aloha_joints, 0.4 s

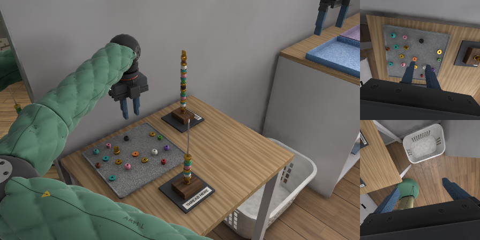R joints -9 122 27 113 -55 90 -146, 594 -441 363, 0 0 -100, 0 -100 0, 110. L joints 102 40 -95 95 99 -92 53, 828 172 149, -1 0 -100, -3 -100 0, 28. Torso joints 487. Base. Camera 106 528 712, 64 -49 -60, -60 -80 1
[1.778, 0.691, -1.662, 1.650, 1.733, -1.599, 0.925, 0.25, -0.163, 2.134, 0.473, 1.974, -0.959, 1.575, -2.552, 1.00, 0.487, 0.000, 0.000, 0.000]

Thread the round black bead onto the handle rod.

[1.720, 0.656, -1.710, 1.559, 1.686, -1.521, 0.922, 0.25, -0.159, 2.137, 0.476, 1.969, -0.954, 1.581, -2.554, 1.00, 0.482, 0.000, 0.000, 0.000]
